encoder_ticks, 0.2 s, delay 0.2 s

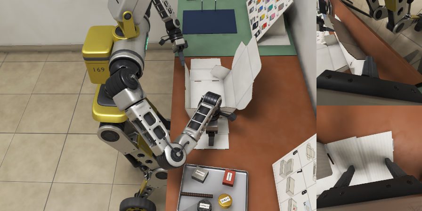R joints 41 38 -65 111 -128 95 -119, 362 -140 15, 0 0 -100, 3 -100 0, 90. L joints 28 98 -87 118 165 -24 -41, 235 293 30, 27 -69 -67, -24 63 -74, 0. Torso joints 388. Base. Camera 298 -1066 1221, -11 67 -74, 99 8 -7
2511,2477,1312,3313,593,3127,699,90,2363,3159,1054,3395,3929,1776,1586,0,388,0,0,2048

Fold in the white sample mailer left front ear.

2502,2473,1303,3295,580,3110,693,90,2349,3134,1055,3437,3897,1841,1613,0,387,0,0,2048
